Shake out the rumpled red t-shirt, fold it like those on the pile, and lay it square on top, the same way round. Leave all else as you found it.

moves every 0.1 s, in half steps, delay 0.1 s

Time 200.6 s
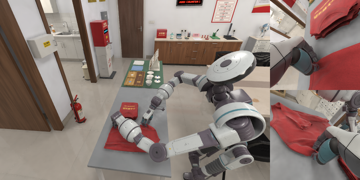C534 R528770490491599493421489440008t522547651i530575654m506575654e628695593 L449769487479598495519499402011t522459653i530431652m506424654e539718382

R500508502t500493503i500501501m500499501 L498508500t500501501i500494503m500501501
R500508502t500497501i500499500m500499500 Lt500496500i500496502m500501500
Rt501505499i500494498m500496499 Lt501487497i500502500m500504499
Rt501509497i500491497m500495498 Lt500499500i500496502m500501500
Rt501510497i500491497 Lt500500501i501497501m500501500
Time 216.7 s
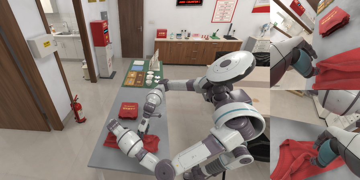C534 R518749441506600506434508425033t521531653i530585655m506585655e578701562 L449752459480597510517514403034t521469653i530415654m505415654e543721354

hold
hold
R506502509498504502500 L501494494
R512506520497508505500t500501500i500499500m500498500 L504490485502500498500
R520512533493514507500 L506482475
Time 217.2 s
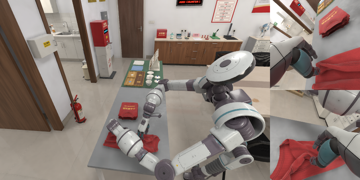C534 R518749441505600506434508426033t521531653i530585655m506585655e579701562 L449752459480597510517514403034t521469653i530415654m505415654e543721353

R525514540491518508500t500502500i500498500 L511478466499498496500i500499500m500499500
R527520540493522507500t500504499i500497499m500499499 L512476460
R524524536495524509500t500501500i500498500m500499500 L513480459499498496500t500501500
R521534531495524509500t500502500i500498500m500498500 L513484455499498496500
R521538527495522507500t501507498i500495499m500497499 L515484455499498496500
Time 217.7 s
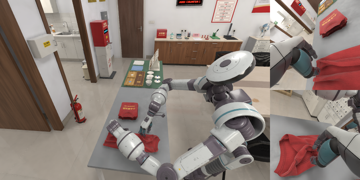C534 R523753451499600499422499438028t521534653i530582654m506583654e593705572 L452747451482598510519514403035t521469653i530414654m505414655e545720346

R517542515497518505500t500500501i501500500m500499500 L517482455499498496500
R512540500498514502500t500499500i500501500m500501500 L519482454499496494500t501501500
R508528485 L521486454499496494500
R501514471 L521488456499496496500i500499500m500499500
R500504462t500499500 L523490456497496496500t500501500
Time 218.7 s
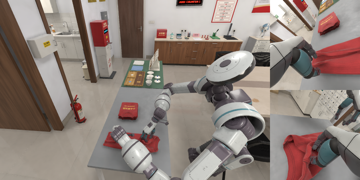C534 R527763443496600497414495450027t521534653i530581654m506582654e595717565 L464740428487599508526511404039t521471653i530412654m505412655e554719325

R502494465 L529494457501494496500e525492453
R503494467 L528498461501494496500e526494459
R503496479 L518500477
R501500492
hold
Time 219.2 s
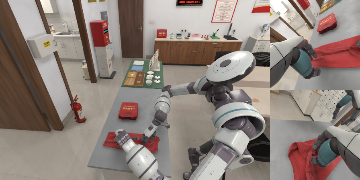C534 R528762435496600497414495450027t521534653i530581654m506582654e590720559 L471738418490599508531511406040t521472653i530412654m505411655e561718314

hold
hold
L500500498
L499500496
L499500496
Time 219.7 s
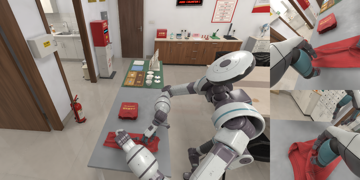C534 R528762435496600497414495450027t521534653i530581654m506582654e590720559 L471739418491599508531511406040t521472653i530412654m505411655e561718314

hold
hold
hold
hold
R501496484 L513500482500498500500
R501492469502502502500 L525500465500496498500t500501500i500499500
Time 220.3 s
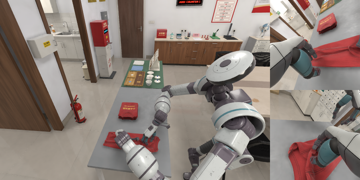C534 R528762435496600497414495450027t521534653i530581654m506582654e590720559 L471739418491599508531511406040t521472653i530412654m505411655e561718314

R503484469 L533500456500494498500
R507476479t500499500i500501500m500501500 L534498458502494498500t500502500m500499500
R509466492 L538500461501496496500
R510460498t500498500i500503500m500502500 L539498467501496496500
R509460507500496500500 L539500469501494496500
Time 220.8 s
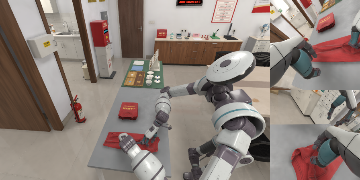C534 R529757429495600498413494450028t521534653i530582654m506583654e585721554 L480739408492599508536511407042t521473653i530411654m505411655e569717304

R509464515500494500500t500498500m500502500 L537502469501494496500
R509468529500492498500t500498500i500502500m500502500 L538502471501496496500
R507468539500492498500t500498500 L536500476501496496500
R505474542500494500500t500498500i500502500 L531500481499496496500
R504484536500496500500m500501500 L524500488
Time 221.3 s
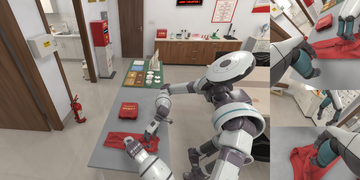C534 R531748435495600498416494446034t521531653i530585654m506586654e586714560 L490739401494599509540511409043t521474653i530411654m505410655e578714294

R504494522 L513500494500498498500
hold
hold
hold
hold
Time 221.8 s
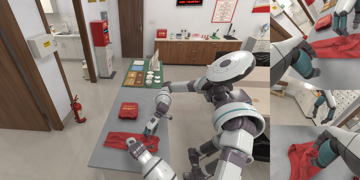C534 R532746439495600497417494444036t521530653i530587654m506587654e589711565 L493739399496599509542510410043t521474653i530411654m505410655e581714292

hold
hold
L500500502
hold
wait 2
R505498507t500499500 L519500503502494500500
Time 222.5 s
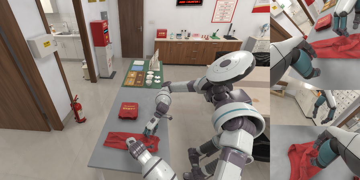C534 R531746439495600497417495445036t521530653i530587654m506587654e589711565 L493739399496600509542510410043t521474653i530411654m505410655e581714292

R512498514498500500500t500498500i500501500m500501500 L538502508502488500500t500501500i500499500m500499500
R520500521496502503500 L561506514500482502500
R525504526t500498500i500502500m500502500 L576508518500478502500i500499500
R527506528496502503500 L583514523502476502500
R524508524t500498500i500502500m500502500 L579518523502476502500i500499500m501499500
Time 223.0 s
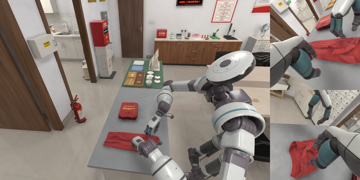C534 R536746444494600496417492445040t521528653i530588654m506588655e594710570 L506740403494599509554511417044t521474653i530410655m505410655e588714287

R526510522496502501500 L575522526502476500500
R524512522496502501500t501498500i500502500m500502500 L574524528500474500500
R523514518496502503500i500501500 L570528531500476500500
R523520516496504503500i500501500 L566532532502478502500
R524528512496504503500m500501500 L562538532502480502500t500501500
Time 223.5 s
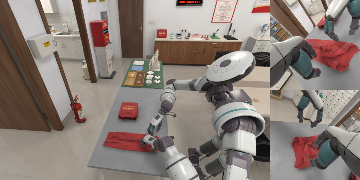C534 R542749450492599492416489447044t521526653i530590654m506590655e605710576 L525746410491599509571513431045t521475653i530409655m506409655e598720286

R524534510496504503500t500499500i500501500 L559542535500482502500
R519530507496504503500 L548540531500486502500
R513524508 L534532523500490500500
R507514503 L518518511
R502506500 L505506503498498500500
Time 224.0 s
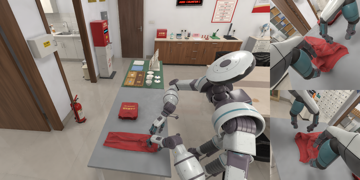C534 R547756452490599490414486450046t521525653i530591654m506591655e614713579 L537755418489599509580515441046t521475653i530409655m506409655e607734293

hold
hold
R500508500 L500508500
R500516500 L500518500
R500526500 L498528502
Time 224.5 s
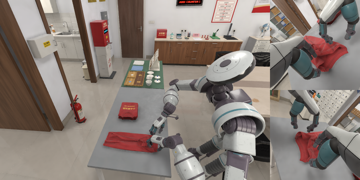C534 R547757452490599490414486450046t521525653i530591654m506591655e614713579 L537757418488599508580514442046t521475653i530409655m506409655e607735294

R498532500 L498534502
R498536500 L500538502
R500534500 L500538500
R500528502 L498530500
R500520500 L498520500500500500500
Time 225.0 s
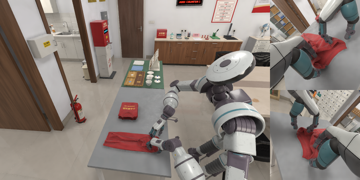C534 R546765452490599490414486450046t521525653i530591654m506591655e617716578 L537766418489599508580514442046t521475653i530409655m506409655e611737295

R500512500 L500512500
hold
hold
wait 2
R498504500 L500502500
R498506500 L498504500
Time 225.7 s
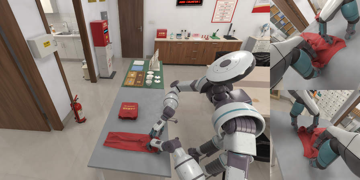C534 R546767452490599490414486450046t521525653i530591654m506591655e618718578 L537768418489599508580514442046t521475653i530409655m506409655e612738295

R500506500 L498506500
R500504500 L500506502
R500504500 L500506502
R500506498
R500506498 Lt501500501
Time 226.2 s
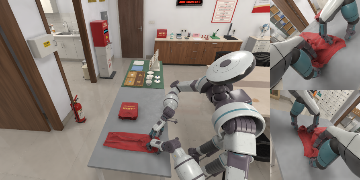C534 R546769452490599490414486450046t521525653i530591654m506591655e618718578 L537768418489599508580514442046t520475653i530409655m506409655e612738295

Rt500499501
R498506500 Lt502500501
Rt501499501
L500504500
R498506500
Rt501498500 Lt502501500
hold
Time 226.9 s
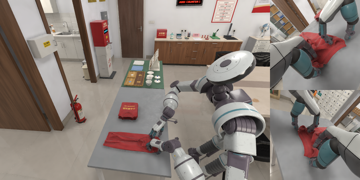C534 R546769452490599490414487450046t521525653i530591654m506591655e617718578 L537768418489599508580514441046t521475654i530409655m506409655e612738295

hold
Rt501500500 Lt501499500m500501500
Rt501507499i500496499m500497499 L500506500t501494499i500504499m500502499
Rt501516497i500490498m500494498 Lt502487498i500508499m500505499
R500504500t502526494i500484497m500491498 Lt502479496i500512498m500506498
Rt502522494i500486497m500492498 Lt501485497m500505499
R500502500t499488503i500507502m500503502 Lt500496500i500503500
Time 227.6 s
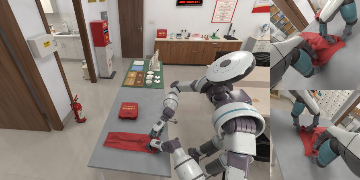C534 R546769452490599490414486450018t522543649i530579652m506584653e618718578 L537769418489599508580514442023t522460651i530418653m506414653e613738295

R500504500m500506502 L500502500t499504502i500499501m500502501
R500504500 L500506500t499506502i500497501
Rt499488502 L498508500i500499501m500502501
Rt499490501 Lt500504501
Rt499489501 Lt500505501i500499500
Rt499488502
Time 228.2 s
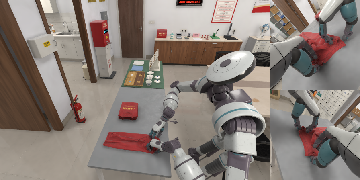C534 R546769452490599490414486450035t522533652i530589655m506589654e618718578 L537769418489599509580514442022t522460651i530418654m506416654e613738295

Rt500496501i500499500 L500506500i500499500
Rt500504500i500496499m500498499 Lt499507502i500498501m500499500
Rt501511498i500492498m500496499 Lt499510502i500497501m499497500
Rt501516497i500489498m500494499 Li500496500
Rt501513497 Lt500512502m500497500
Rt499488503i500505502m500502501 Lt500513502
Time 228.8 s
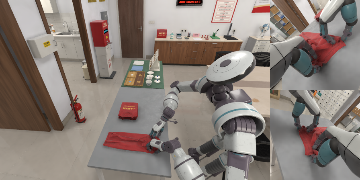C534 R546770452490599490414486450019t522543650i530579653m506584653e618718578 L536769419489599508580514442027t522462652i530414654m505414654e613739296

Rt499484503i500509502 Lt500514502
R500504500t499484503i500509502m500504501 Lt499515502m500499501
Rt499487502i500503500 Lt499514502
Rt499488502 L502508500t499514502
Rt499495502i500499500 L502508498t499504501i500502500m500503500
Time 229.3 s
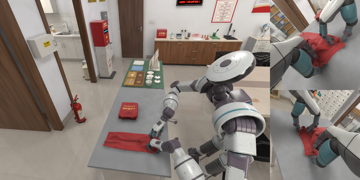C534 R546769452490599490414486450030t522536652i530587655m506587654e618718578 L536769418489599508580514442034t522467652i530413654m506413655e612738296

R502506502t499500501i500496500m500498500 L502508498t500497500m500502499
Rt500506499i500493499m500496499 Lt501486497i500509498m500505498
Rt501512497i500489497m500494498 Lt502477493i500515496m500508497
Rt501515496i500488497m500493498 L498504500t503471491i499518495m500510497
Rt501514496i500491498 L498502500i499513496m500509498
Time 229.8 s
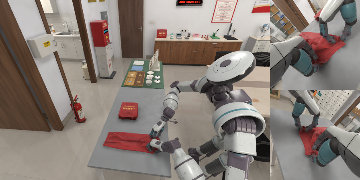C534 R546770452490599490414486450016t522544651i530578653m506583653e618718578 L537769418489599508580514442009t523452649i530425652m506419653e613739295

R500502498t500507498 L500502500t501492498i500506499
R500502498t500499501i500499500m500498500 L500504500t500497500i500504500m500502501
R500504500t499495502i500502501m500499501 L500504500t499502501i500502500
Rt499494502i500503501m500500501 Lt499504502i500501500m500501501
R500506500t499494502 L500506500t499506503i500499501m500500501
Rt499494503i500503502m500501501 Lt499506502i500498501
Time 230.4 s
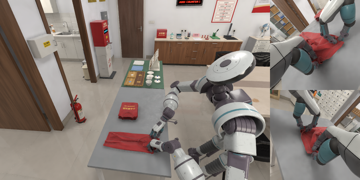C534 R546770452490599490414486450008t522548650i530574653m506579653e618719578 L537769418488599509580514442003t523450650i529427652m506425653e613739296

Rt499493503i500503502 Lt499506502i500497501m500499501
Li500498501
Rt500492502i500502500 Lt499505502i500498501m500499501
Rt500491502i500502500 L500508500t499507502i500497501m500498501
R500506502t499489502i500503500 Lt499510502i500496501m500496502
Rt499488503 L500508498t499511502
Rt499488503m500500501 L500506498t499513503i500497501m500495502
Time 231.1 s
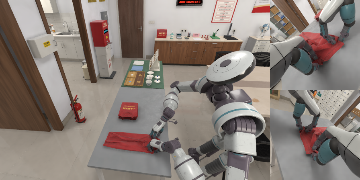C534 R546770451490599490414486450013t522546651i530578654m506580654e618719578 L537769419488599509580515442011t522454651i529422654m506424653e613739296

Rt499487503i500502501 Lt499513502
Rt499493502i500499500m500498500 Lt499508502i500501500m500499501
R500508502500500502500t500501500i500496499 L500508500500500500500t500502501i500503499m500501500
R500508502498500502500t501512497i500489497m501495498 Lt501492499i500508498m500504499
R500508502498502502500t502523491i499483494m501491496 L500508498502500502500t502481494i500514495m500507497
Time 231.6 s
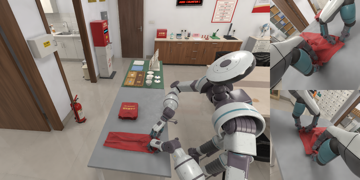C534 R546770452489599489415485450013t522544651i530577654m506579654e618719578 L537769418488599509580515442016t521458652i529422654m506422654e613739296

R498506500498502502500t503526490i499483494m501490496 L500506498503500504500t504471489i500519493m500510496
R500502500498500502500i500486494m500492497 Li500516494m500509497
R502504500t503520491 L500504500500500502500
R502504500498500502500t503521491i500484494m500493498 L500506500502500502500t502479491m501507498
R500506500499500504500 L502506500502500502500t502478490i499516494
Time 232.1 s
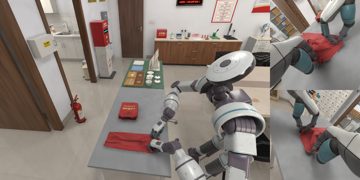C534 R546770452487598488415483451000t523553649i531572652m506572652e620719578 L536770418486599510580517442000t523449650i530429653m506428652e615738295

Rt502521491 L502506498502500502500t502477490i499517494m501507498
R500506500i499483494m500493498 L500506500m500508497
Rt502522490 Li499518493
Ri499482493m500492497 Lt502476490m500508497
Ri499482493
Rt503523490
Lt503475489i499519492m501509497
Rm501492497
